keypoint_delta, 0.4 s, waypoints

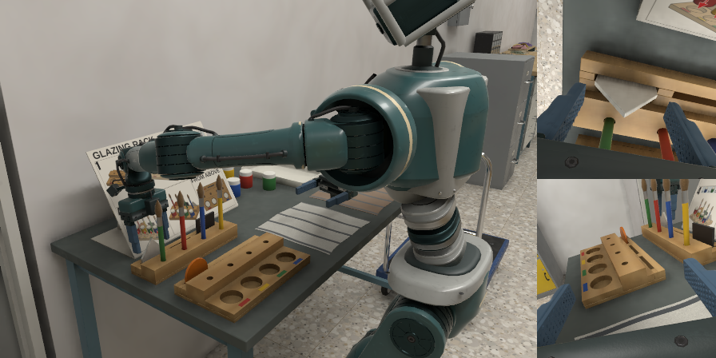R 124 497 1200, -77 9 -63, -63 0 78, 110. L -294 543 1030, 11 99 -9, 59 0 81, 80. Base. Camera 614, 0 35 94, 100 1 0

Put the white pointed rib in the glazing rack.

L501533497499499502498500502 B500500500
